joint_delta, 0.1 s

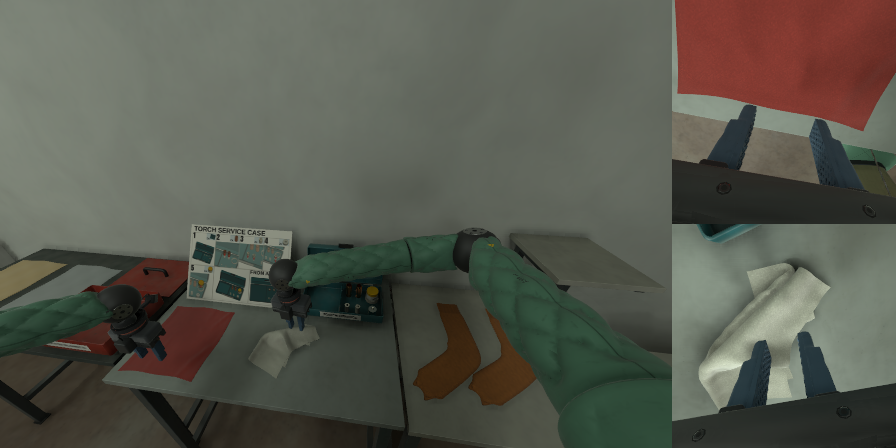R joints 80 18 -100 106 -102 85 -71, 625 105 80, -3 -7 -100, -33 -94 8, 26. L joints 89 84 -113 121 77 -70 30, 552 508 74, 0 0 -100, -17 -98 0, 50. Torso joints 751. Camera 153 2 716, 87 -4 -49, -5 -100 0

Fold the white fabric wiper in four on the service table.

R497534502521484481503500
